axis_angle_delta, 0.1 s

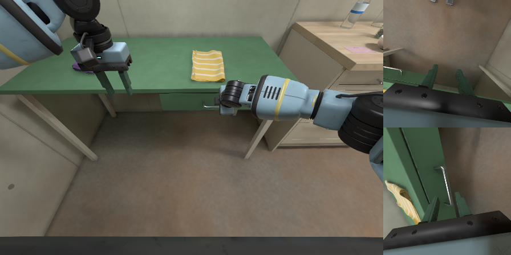R 718 -136 791, 64 0 -77, -77 -3 -64, 38. L 557 209 988, 0 -1 -100, -1 100 -1, 44. Base. Head 0 51. Camera 209 0 1246, 63 0 -78, 0 -100 0

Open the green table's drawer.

right position: 1.1 -0.1 -2.0; rotation: 0.55 -0.31 -0.77 0.5
left position: 0.0 0.0 0.0
base: 0.0 0.0 0.0
